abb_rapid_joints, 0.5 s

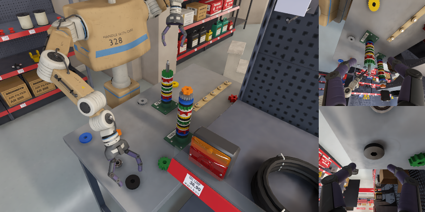R joints 90 40 -120 61 -32 -3 30, 619 -422 56, 57 -2 -82, 5 100 1, 74, tips 0 -45 146, 0 45 147. L joints 134 47 -92 141 -64 20 55, 310 157 307, 29 -37 -88, 78 62 0, 74, tips 0 46 146, 0 -45 147. Torso joints 575. Base. Camera 987 -646 754, -53 55 -65, 71 70 1
T_ROB_R: MoveAbsJ [89.7,39.8,-119.7,60.8,-31.7,-3.2,30.2], vmax, fine, tool0;
T_ROB_R: g_MoveTo 73.6;
T_ROB_R: Set_thumb [0.0,-45.5,145.7];
T_ROB_R: Set_index [0.0,44.8,146.5];
T_ROB_L: MoveAbsJ [134.1,46.6,-92.1,140.9,-63.8,20.0,55.4], vmax, fine, tool0;
T_ROB_L: g_MoveTo 73.9;
T_ROB_L: Set_thumb [0.0,45.6,146.1];
T_ROB_L: Set_index [0.0,-44.9,147.0];
Set_torso [574.7];
Set_base [0.0,0.0,0.0];

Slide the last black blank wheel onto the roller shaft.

T_ROB_R: MoveAbsJ [86.5,38.3,-119.4,58.3,-29.5,-3.5,29.9], vmax, fine, tool0;
T_ROB_R: g_MoveTo 74.6;
T_ROB_R: Set_thumb [0.0,-45.9,146.3];
T_ROB_R: Set_index [0.0,45.1,146.5];
T_ROB_L: Set_thumb [0.0,45.7,146.1];
T_ROB_L: Set_index [0.0,-45.4,146.8];
